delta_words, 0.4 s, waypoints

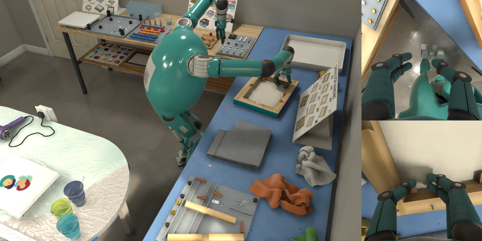R 564 1200 1625, 0 100 1, -74 -1 67, 21, tips 0 -20 146, 12 18 147, -12 18 147. L 197 975 1844, 0 100 1, 20 1 -98, 40, tips 0 29 146, 12 -28 147, -12 -28 147. Base. Camera 2027, -4 67 74, 100 7 0

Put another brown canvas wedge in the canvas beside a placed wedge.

R left 7 up 52 near 32 ccw 12 open 3t500498500i500502500m500501500 L right 0 open 1t500500500i500500500m500500500
